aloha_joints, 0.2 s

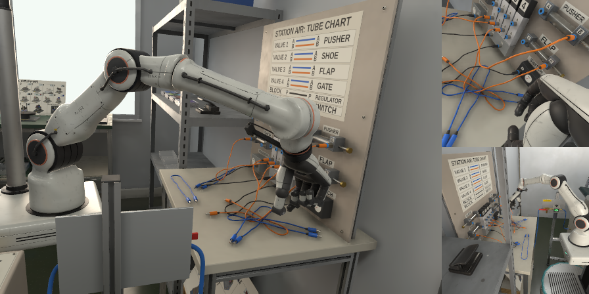R joints 48 41 64 8 83 -100, 590 -424 960, -13 4 -99, 93 34 -11, 10, tips 24 45 155, 25 90 156, 9 62 105, -14 57 94, -30 56 84. Torso joints 469. Base. Camera 74 -988 1311, 46 85 -24, 88 -46 8
[0.844, 0.720, 1.110, 0.146, 1.450, -1.752, 0.07, 0.024, 0.045, 0.155, 0.025, 0.090, 0.156, 0.009, 0.062, 0.105, -0.014, 0.057, 0.094, -0.030, 0.056, 0.084, 0.469, 0.000, 0.000, 0.000]

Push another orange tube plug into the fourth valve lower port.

[0.846, 0.768, 1.155, 0.226, 1.448, -2.001, 0.07, 0.024, 0.045, 0.155, 0.024, 0.089, 0.156, 0.009, 0.062, 0.105, -0.014, 0.058, 0.094, -0.030, 0.056, 0.084, 0.469, 0.000, 0.000, 0.000]
